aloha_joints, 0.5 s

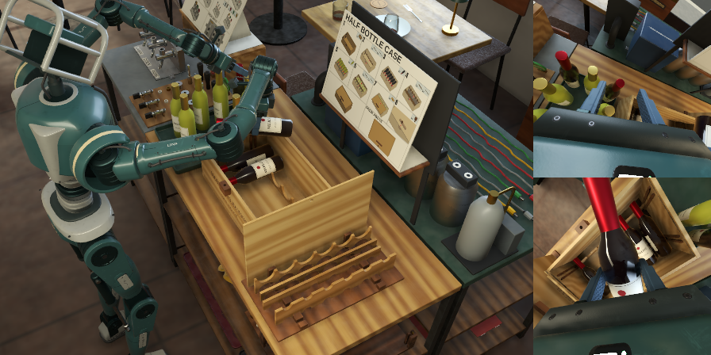R joints 102 35 -94 73 -74 101 -107, 525 -212 305, -16 4 -99, 54 84 -5, 57. L joints 112 17 -111 88 66 -56 -93, 628 20 336, 73 -12 -68, -1 -99 17, 55. Torso joints 509. Base. Camera -251 -1348 1483, 41 57 -72, 81 -59 0
[1.963, 0.303, -1.936, 1.534, 1.154, -0.976, -1.624, 0.50, 1.781, 0.603, -1.642, 1.267, -1.287, 1.769, -1.876, 0.51, 0.509, 0.000, 0.000, 0.000]

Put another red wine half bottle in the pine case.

[1.829, 0.153, -1.991, 1.269, 1.163, -0.898, -1.888, 0.50, 1.784, 0.741, -1.834, 1.448, -1.676, 1.806, -2.258, 0.43, 0.509, 0.000, 0.000, 0.000]
